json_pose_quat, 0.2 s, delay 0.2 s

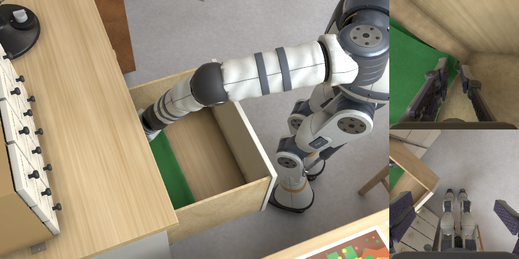R 405 29 962, 0 0 -100, 0 -100 0, 120. L 518 356 598, 55 7 -83, 83 -19 53, 20. Camera 65 875 1739, 21 -47 -86, -91 -41 0
{"right": {"position": [0.405, 0.029, 0.962], "rotation": [0.001, 1.000, 0.000, 0.002], "gripper": 0.120}, "left": {"position": [0.518, 0.356, 0.598], "rotation": [0.156, 0.731, 0.618, 0.242], "gripper": 0.020}}

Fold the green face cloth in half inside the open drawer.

{"left": {"position": [0.501, 0.352, 0.615], "rotation": [0.154, 0.734, 0.616, 0.242], "gripper": 0.026}}
